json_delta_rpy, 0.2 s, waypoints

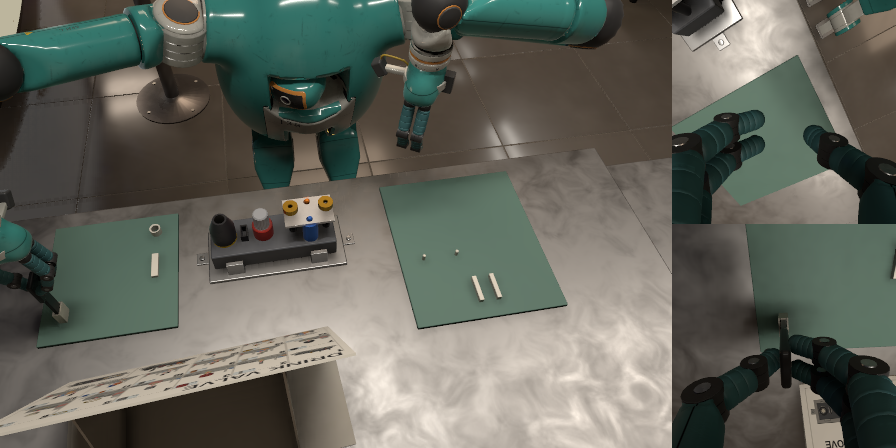R 535 -474 118, 0 0 -100, -1 100 0, 3, tips 0 -9 145, 12 11 146, -12 11 147. L 387 151 196, 0 0 -100, -86 52 0, 30, tips 0 24 145, 12 -23 146, -12 -23 147. Base. Camera 979 -81 821, -56 9 -82, 16 99 1

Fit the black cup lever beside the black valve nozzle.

{"right": {"position": {"x": -0.4, "y": 0.3, "z": 3.7}, "grip": 0.00, "thumb": {"thumb_x": 0.0, "thumb_y": 13.2, "thumb_z": -6.0}, "index": {"index_x": 0.0, "index_y": -8.8, "index_z": -3.8}, "middle": {"middle_x": 0.0, "middle_y": -11.3, "middle_z": -4.3}}, "left": {"position": {"x": -0.2, "y": -0.2, "z": -0.2}, "thumb": {"thumb_x": 0.0, "thumb_y": -0.3, "thumb_z": 0.0}, "index": {"index_x": 0.0, "index_y": -0.5, "index_z": 0.1}, "middle": {"middle_x": 0.0, "middle_y": -0.7, "middle_z": -0.1}}, "base": {"forward": -0.2, "left": 0.1, "turn_left": 0.0}}
